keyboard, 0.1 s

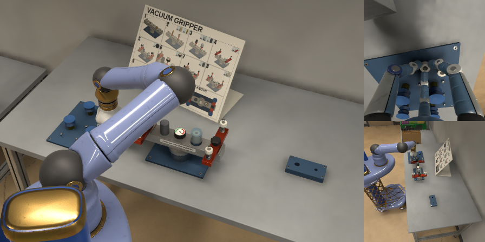R -220 1121 1112, 0 100 0, -90 0 -45, 16, tips 0 -15 146, 15 8 146, -14 8 146. Base. Camera 1145, 1 68 73, 100 -1 0

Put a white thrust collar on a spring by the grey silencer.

> r3 x15
